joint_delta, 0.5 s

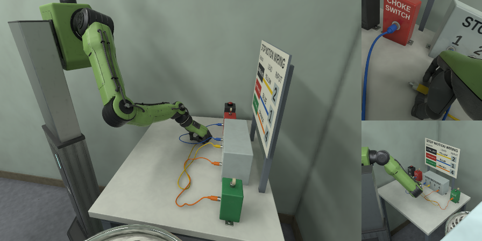R joints -20 38 99 -56 85, 378 -431 862, 19 10 -98, 49 -87 1, 16, tips 17 25 107, 17 69 108, 6 43 74, -10 40 66. Torso joints 854. Base. Camera -275 -969 1406, 62 64 -45, 71 -70 -2

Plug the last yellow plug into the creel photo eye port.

R497501497505503501t500500500i500500500m500501499r500500500
